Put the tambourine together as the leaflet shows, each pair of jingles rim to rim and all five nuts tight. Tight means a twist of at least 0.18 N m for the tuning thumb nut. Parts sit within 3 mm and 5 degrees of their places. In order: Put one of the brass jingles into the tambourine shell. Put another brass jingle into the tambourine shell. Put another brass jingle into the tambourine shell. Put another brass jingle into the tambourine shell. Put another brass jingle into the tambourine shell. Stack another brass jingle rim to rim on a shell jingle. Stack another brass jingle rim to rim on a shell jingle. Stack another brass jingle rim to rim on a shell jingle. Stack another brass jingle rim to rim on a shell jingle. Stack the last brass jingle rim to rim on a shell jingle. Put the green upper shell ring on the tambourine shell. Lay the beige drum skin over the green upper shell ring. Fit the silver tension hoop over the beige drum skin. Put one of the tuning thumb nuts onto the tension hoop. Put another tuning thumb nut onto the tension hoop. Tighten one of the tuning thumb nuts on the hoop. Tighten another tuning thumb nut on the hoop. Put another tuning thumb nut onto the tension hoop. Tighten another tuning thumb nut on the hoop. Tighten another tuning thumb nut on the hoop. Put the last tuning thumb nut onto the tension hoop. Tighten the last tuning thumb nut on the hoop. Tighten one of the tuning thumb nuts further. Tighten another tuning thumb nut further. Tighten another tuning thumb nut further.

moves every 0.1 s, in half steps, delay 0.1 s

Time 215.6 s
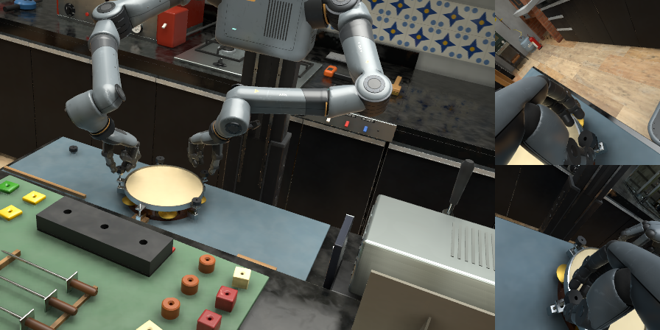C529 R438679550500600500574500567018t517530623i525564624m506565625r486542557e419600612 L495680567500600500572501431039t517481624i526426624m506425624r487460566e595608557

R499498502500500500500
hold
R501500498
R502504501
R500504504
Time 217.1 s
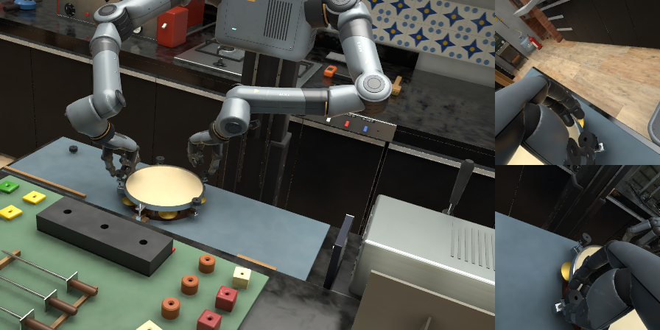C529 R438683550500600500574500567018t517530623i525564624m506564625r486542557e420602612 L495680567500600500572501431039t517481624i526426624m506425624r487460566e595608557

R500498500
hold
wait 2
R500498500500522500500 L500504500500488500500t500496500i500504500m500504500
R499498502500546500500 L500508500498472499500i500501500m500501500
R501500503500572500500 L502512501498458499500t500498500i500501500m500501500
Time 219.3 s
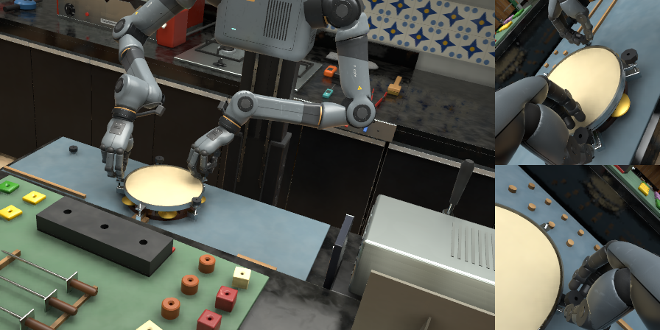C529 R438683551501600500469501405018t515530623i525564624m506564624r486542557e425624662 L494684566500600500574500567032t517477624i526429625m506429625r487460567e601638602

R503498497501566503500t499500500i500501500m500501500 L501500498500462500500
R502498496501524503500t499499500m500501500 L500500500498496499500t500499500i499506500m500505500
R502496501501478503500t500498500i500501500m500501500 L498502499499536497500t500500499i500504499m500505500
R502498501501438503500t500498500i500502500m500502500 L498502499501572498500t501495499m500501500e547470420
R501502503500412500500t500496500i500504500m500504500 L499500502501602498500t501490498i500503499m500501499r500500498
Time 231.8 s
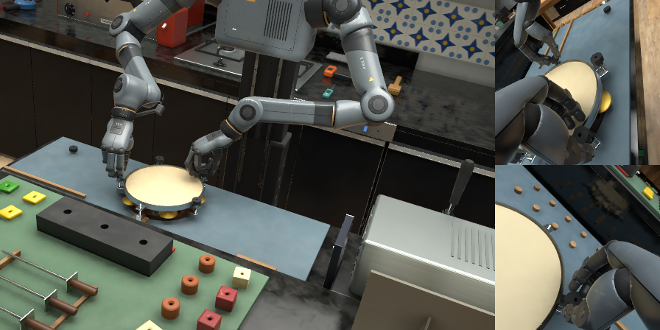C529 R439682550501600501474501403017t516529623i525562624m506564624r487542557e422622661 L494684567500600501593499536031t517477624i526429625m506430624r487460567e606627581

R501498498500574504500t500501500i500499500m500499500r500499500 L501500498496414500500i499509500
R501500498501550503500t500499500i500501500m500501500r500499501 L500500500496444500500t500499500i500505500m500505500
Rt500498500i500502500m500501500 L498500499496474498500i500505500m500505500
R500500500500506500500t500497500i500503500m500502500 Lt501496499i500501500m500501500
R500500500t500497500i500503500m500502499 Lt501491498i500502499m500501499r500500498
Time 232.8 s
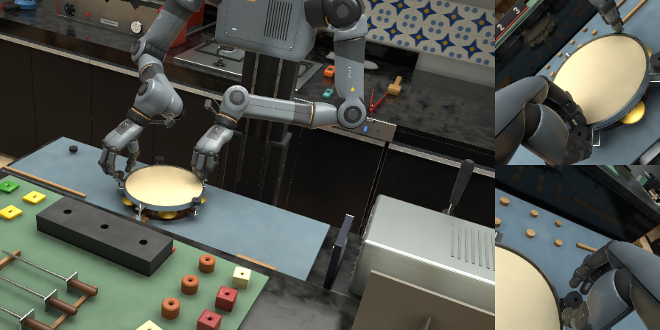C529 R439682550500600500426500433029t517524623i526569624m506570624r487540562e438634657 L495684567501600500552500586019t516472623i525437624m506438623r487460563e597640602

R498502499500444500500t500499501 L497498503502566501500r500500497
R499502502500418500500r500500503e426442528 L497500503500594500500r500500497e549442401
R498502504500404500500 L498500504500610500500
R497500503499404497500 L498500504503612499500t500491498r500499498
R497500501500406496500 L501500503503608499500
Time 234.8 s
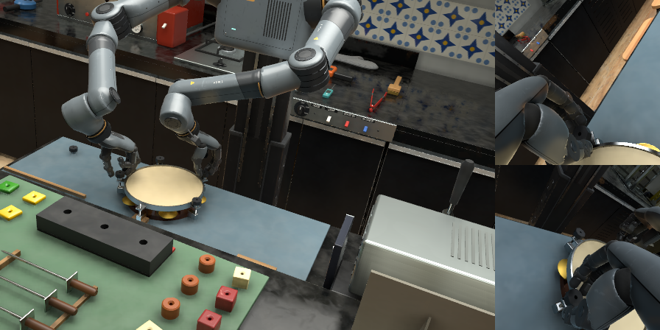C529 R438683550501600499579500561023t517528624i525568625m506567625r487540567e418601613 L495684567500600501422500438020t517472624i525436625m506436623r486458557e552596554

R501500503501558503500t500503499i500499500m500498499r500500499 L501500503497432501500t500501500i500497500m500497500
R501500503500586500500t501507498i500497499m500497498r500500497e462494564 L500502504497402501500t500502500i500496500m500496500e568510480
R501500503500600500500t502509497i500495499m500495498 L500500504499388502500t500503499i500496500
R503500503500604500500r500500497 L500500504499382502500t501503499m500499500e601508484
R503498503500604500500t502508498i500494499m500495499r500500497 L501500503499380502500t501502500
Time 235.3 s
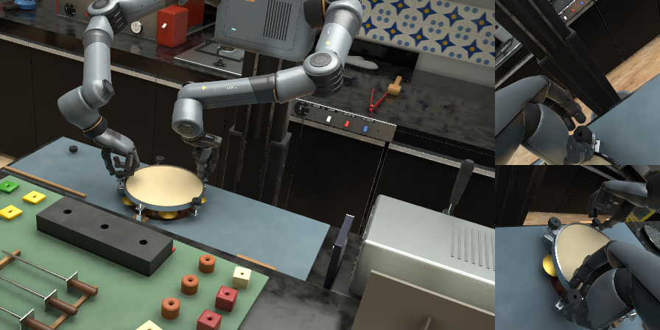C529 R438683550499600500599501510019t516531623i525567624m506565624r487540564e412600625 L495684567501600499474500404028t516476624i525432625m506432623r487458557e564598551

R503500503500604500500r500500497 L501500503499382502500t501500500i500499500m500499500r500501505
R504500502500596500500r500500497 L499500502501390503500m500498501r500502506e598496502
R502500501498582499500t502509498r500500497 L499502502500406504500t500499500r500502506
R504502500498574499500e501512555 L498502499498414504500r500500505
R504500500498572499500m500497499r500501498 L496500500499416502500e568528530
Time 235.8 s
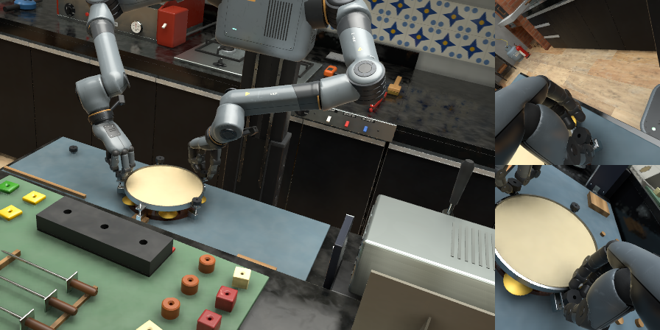C529 R438682551499600501564501423018t517530623i525566625m506564624r487540559e406597648 L495685567501600500575499434031t517477623i526430625m506430624r487461563e593598551

R507500499497572501500e533572563 L495498502498418504500r500499503
R508500497497574501500e559602564 L497498503498416504500
R506500496497582501500i500497499r500501499 L498498504498406504500e553608607
R504500495499590502500 L498498499497396503500
R504498495499596502500 L500498496497390503500
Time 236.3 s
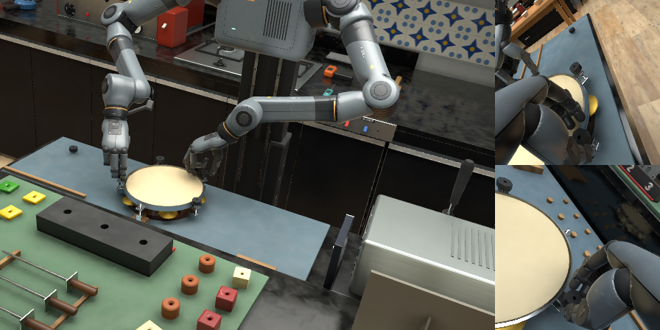C529 R438683551500600501505501400018t516530623i525565624m506564624r487541558e416615660 L494684568501600501600499501031t517478623i526430625m506430624r487460567e605615566

R502500495499600502500m500498499r500501499 L500498496497386503500t500499500i500501500m500501500
R502498495499588502500t501504499i500498500m500499500 L500500496495398502500t500494500i500505500m500505500
R502498495499568502500t500499500i500501500m500501500r500499500 L499498497496422500500t500495500e452546577
R502500495499526502500i500501500r500499501 L499498497497470501500t500496500i500505500m500505500
R502500495501478503500t501498500i500502500m500502500 L499500497497524501500t500501500i500505500m500505500
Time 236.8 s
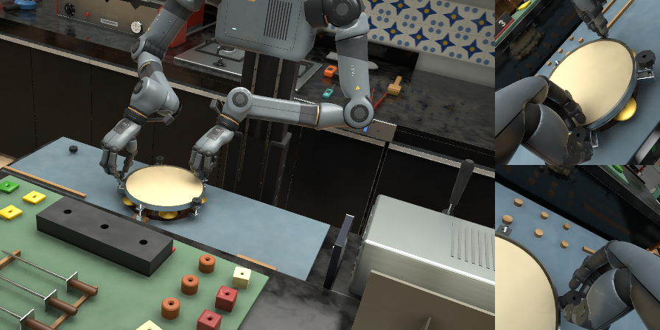C529 R438682551501600500430501428019t515529623i525566625m506565625r486542557e439635658 L494684567500600501558499581024t516474624i525434625m506434624r487459567e599638597

R501502498501438503500t501498500i500503500m500502500e442462522 L498500499498572499500t500498500i500501500m500501500
R500502500500412500500t501497500i500504500m500504500 L499500502501602498500t500493498i500501499m500501499r500500498
R499502502501404498500t500496500i500502500 L498500504503612499500t501488497i500502498m500502498r500500497e531408372
R497500503499404497500m500503500r500500501 L498498504502612501500i500502499m500503498
R497500503500410496500t500498500r500499505 L498496499502604501500t500491498i500502500m500504499r500500497
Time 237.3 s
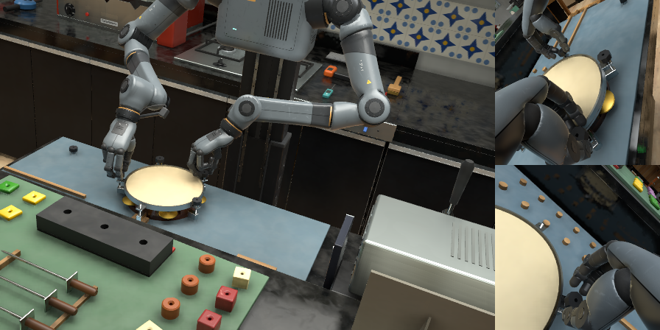C529 R439683551499600501490501401029t516524624i526570624m506569624r487542557e419618661 L495685568501600499598499519018t518471623i525438623m506436624r487459565e606619570

R495500502500420496500t501499500r500498506 L499496497504592502500i500502500r500500497
R495500502501428498500i500501500r500499506 L501496498504584500500r500500497
R495500502501430498500r500500504 L502498496503582499500t499492498r500500497
R496500500501428498500r500500503 L501498498503582499500m500505498
R496498498501426498500 L500496500502586501500t498493498r500499497
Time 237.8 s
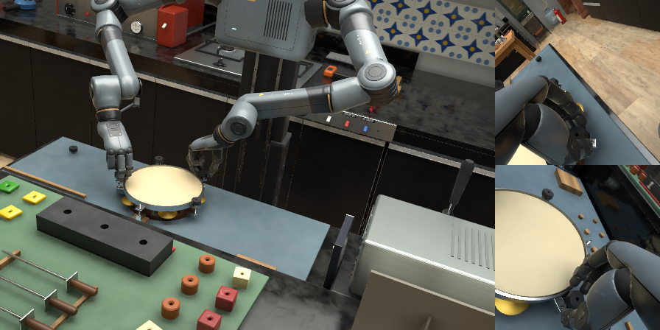C529 R438683551499600500559501419031t517523624i526571624m506570625r487540565e406598647 L495685567501600499579499439017t518471623i525438624m506436624r487459560e590595549

R501498498501416498500r500500501 L500496500502598501500
R503496497499402497500 L501496498503610499500
R503496499502396496500 L500496500503616499500t499492498r500499498
R501498498502394496500 L498496499501620498500
R501498498501394498500 L498496499501620498500e396490517
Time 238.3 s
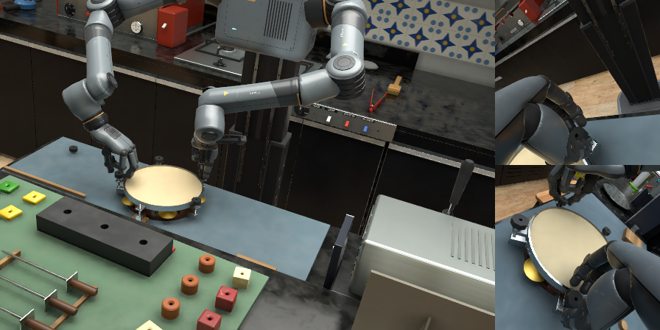C529 R438683551499600499599501483031t517523624i526571625m506570625r487540567e409600633 L496685567499600500505500400017t517471623i525438624m506436624r487458557e572597549

R502498501502398501500t500502500i500499500m500498500 L500496500501618498500t499493499m500504499
R502496501502414501500t500505500i499493500m500495500 L500494500499598497500t500497500i500501500m500502500
R504496502502436501500i499491500 L500496500499572497500t500500499i500499500m500499500e454486514
R504498502502480501500t500505500i500495500m500495500 L501498503498524499500t500501499
R504500502502526501500t500504500i500496500m500495500 L503498503498470499500t500501499i500497500m500498499
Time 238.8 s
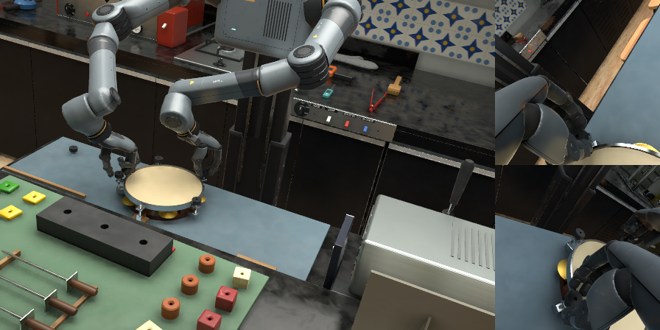C529 R438683550500600500577500563021t517527624i525564625m506566625r487540567e419602613 L496685566500600500420500440020t517473623i525438624m506435625r486458556e550594553

R502500501502564501500t500502499i500499499m500499499e474498543 L500498504500426500500t500502500i500497500m500497500
R504500502500590500500t501506498i500497499m500498498r500500498 L500500504499398502500t500502500i500496500m500496500e571510479
R504500502500600500500t501508498i500497499r500500497 L500502504499386502500t500503500
R504500502500602500500m500497499r500500497 L501500503499384502500t500501500i500497500m500498500r500501502e600506483
R504498502500604500500t502508498i500496499m500496499r500500497 L501500503499382502500t500501500i500497500r500501505
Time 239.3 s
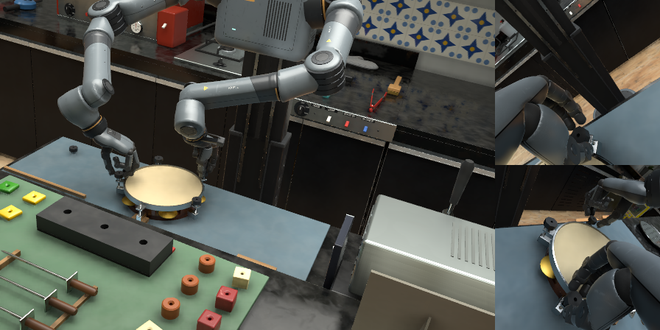C529 R438683551500600500600500506019t516528623i525563624m506565624r487540565e412602627 L495684567500600499479499402027t517476623i525434624m506431624r486458556e565597550

R501500503499604502500t502508498r500500497 L501500503499382502500i500497501r500502508e604494494
R501500503499594502500t502509498i500495499m500495499r500500497 L499500502501394503500t500501501m500499500
R502500501498580499500r500500497 L497500501501410503500r500501505
R502502501498572499500e508522556 L497502501499418502500i500499500r500500503
R502502501498570499500m500495498r500501497 L495500502498420504500e565528527
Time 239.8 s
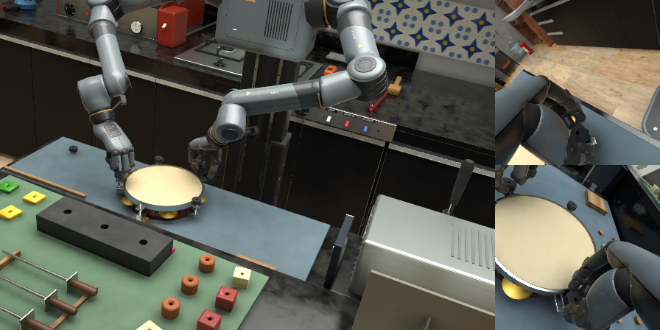C529 R438682550499600501562501421017t517529623i525562624m506565625r487540560e407599649 L495684567502600500577499437031t517477624i526430625m506430624r487460565e592595549

R502500501498570499500 L495498506498422504500
R504500502499570502500 L496498505498420504500
R504502500499578502500r500501499 L497500501497410503500
R503500499499588502500 L498500499497398503500
R503500499499596502500 L499500497497390503500
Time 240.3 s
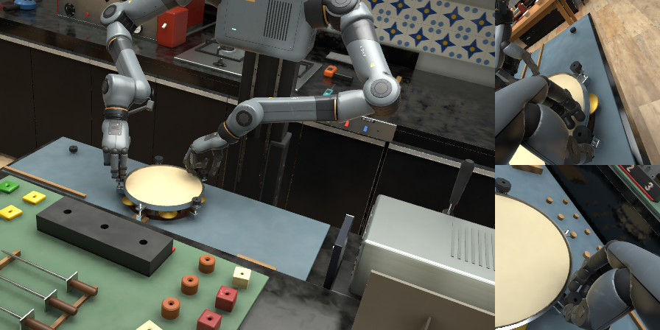C529 R438682550501600501496501400017t516529623i525562624m506564624r487542557e420619661 L494684567501600501599499511031t517477624i526429625m506430624r487460566e606620571

R501500498500602504500t502508498r500501500 L499498497497386501500t500498500i500501500m500501500
R501500498501588503500t501503499i500498499m500498499 L502498496497398501500t500494500i500505500m500505500
R502500496499568502500t500499500i500501500m500501500r500499500 L501498498496422500500
R502500496501540503500m500501500r500499500 L499500497496452500500t500498500i500505500m500505500
R503500499501516503500t500498500i500502500m500502500 L498500499t500500499i500505500m500505500
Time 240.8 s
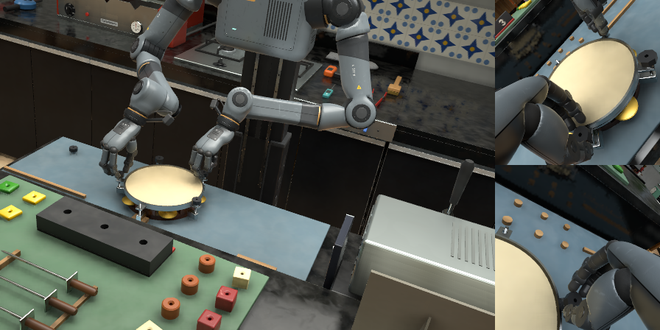C529 R438682550501600500430500429018t516529623i525562624m506565624r486542557e438634658 L495684567500600501558499582025t517474624i525433625m506433624r487460566e599637594

Rt500498500i500503500m500502500 Lt500498499i500501500m500499500
Rt500496500i500504500m500504500 Lt501493498i500501499m500500499r500500499
R500500500i501506500m500504500r500499504 Lt501489498i500502499m500502499r500500497
Rm500502500r500498506 Lt501487498i500503499m500504499
R500500500500498500500r500499507 Lr500500497
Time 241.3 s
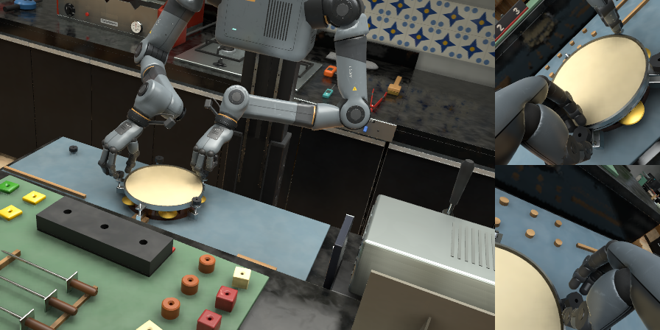C529 R439683550500600500425500434027t516525623i525567624m506570625r487541558e440636656 L494684567500600500551500586020t517473623i525436624m506436624r487460565e598638597

R498500499500482500500t501499500r500500506 L498500499500520500500i500503499r500500497
R497502501500460500500i500501500 L497500501501548498500r500500497e529474454
R497502503501434498500 L495500502501578498500r500500497
R499502502501410498500r500500501e415434528 L497502503501604498500r500500497e541426394
R499500502499402497500 L498500504502612501500
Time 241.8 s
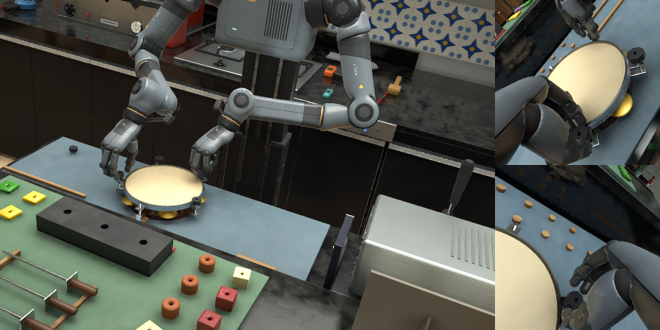C529 R439683551500600501456500410030t517523623i526570624m506570625r487540566e428627661 L494684567501600500583500556018t516471624i525437624m506436624r487460560e605628581

R497500501499404497500 L498500504504612500500r500499498
R497500503499414497500 L498500504504600500500
R495500502499426497500 L499500502504584500500e449386398
R495498502499434497500 L501500503503576499500r500499499
R495498502501436498500 L503500503503576499500
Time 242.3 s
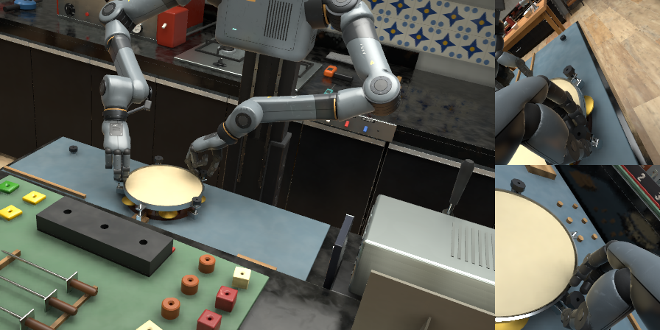C529 R439683551499600500535501406030t517523623i526571624m506570625r487540567e409604654 L495684567501600499595499467018t517471624i525437624m506436624r487459557e597599552

R495498502501434498500 L504500502503578499500e429446462
R496496500501432498500 L503500503503578499500
R501496498501424498500 L503500503503586499500
R503496497501410498500 L505500502503602499500
R503496499502398496500 L505498502503614497500e403508507
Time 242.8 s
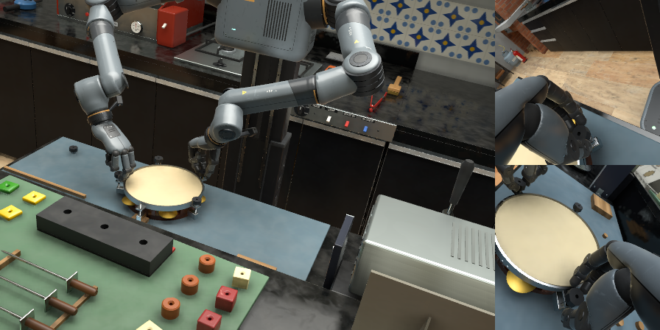C529 R437683551499600500581501442030t517523623i526571624m506570625r487540567e406597642 L495684567500600499553499415018t516471624i525437624m506436624r487458557e583593547

R501496498502396496500 L504498502502618496500
R501496498501396498500 L502500501502618496500
R502496501501396498500 L504498502501618498500m500505498r500499500e400494523
R504496502500406500500t500504500i500496500m500495500 L504498500499608497500t501495499i500501500m500503499
R504496500502426501500t500509500i499491500 L504498500499584497500t500499500i500501500m500499500r500501500
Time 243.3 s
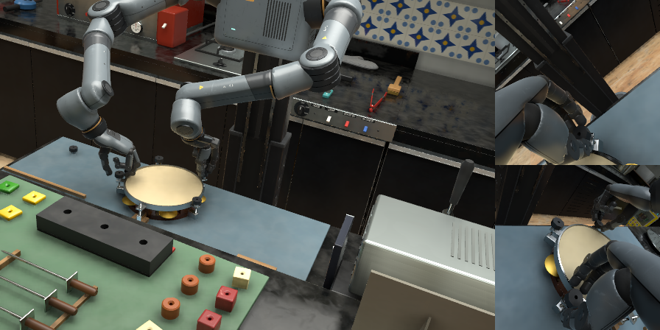C529 R437683551500600500594500534030t517523623i526571624m506570625r487540567e415602620 L495684567499600501448500414018t517471624i525437624m506436624r486458557e556594551

R502496501502460501500i499494500m500495500 L504498502498544499500t499501500i500499500r500501500
R502498501502508501500t500503500i500496500m500499500 L502500501498490499500t499501500i500498500m500498500
R502500501501550503500t500499500i500499500m500498499 L501500503498442499500t499501499i500497500m500497500e532504488
R502500501499580502500t501504498i500498499m500496498r500500498e464496561 L500502504497406501500t500501499i500496500m500496500
R501500503500598500500t501508498i500496499m500495498r500500497 L500500504497388501500t500504499i500495500m500496500r500501503
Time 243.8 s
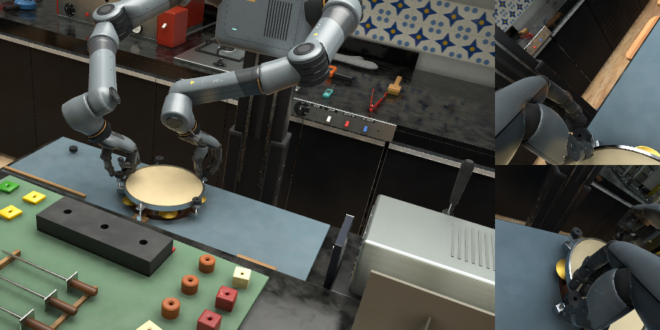C529 R438683551499600500591500541020t517528623i525565625m506566625r487540567e415602620 L495684567500600500441500419024t516475624i525435624m506433624r487458557e556594551

R502500501500602500500 L501500503500384500500r500501505e597504480
R504500500500604500500i500495499r500500497 L502500501499382502500t501502500i500498501r500500506
R502500501499604502500r500500497 L500502500499380502500t501500500m500499500r500501506e606492488
R502500501499596502500r500500497 L499502502499390502500i500499500r500501505
R500500500498580499500r500500497 L500500500499408502500t500499500
